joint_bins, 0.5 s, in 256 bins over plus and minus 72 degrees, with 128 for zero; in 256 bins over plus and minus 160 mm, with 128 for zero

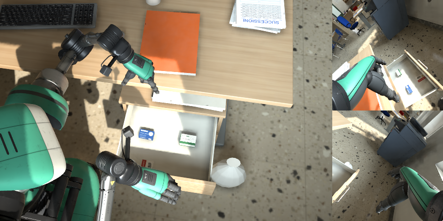R joints 113 15 -56 102 55 -115 68, 555 14 555, 0 0 -100, 100 0 0, 96, tips 15 -12 123, 21 106 124, 4 106 125, -13 107 122, -28 104 102. L joints 37 76 33 126 91 -105 29, 440 345 543, -9 -7 -99, -99 8 9, 72, tips 15 12 123, 15 -106 124, 6 -44 75, -10 -40 66, -21 -39 60. Torso joints 55. Camera 635 -256 1577, -8 45 -89, 99 16 -1

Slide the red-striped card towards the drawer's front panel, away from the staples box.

128 128 128 128 128 128 128 255 128 128 128 128 128 128 128 128 128 128 128 128 128 128 128 155 132 80 125 124 141 135 190 128 128 128 128 128 128 128 128 128 128 128 128 128 128 128 128
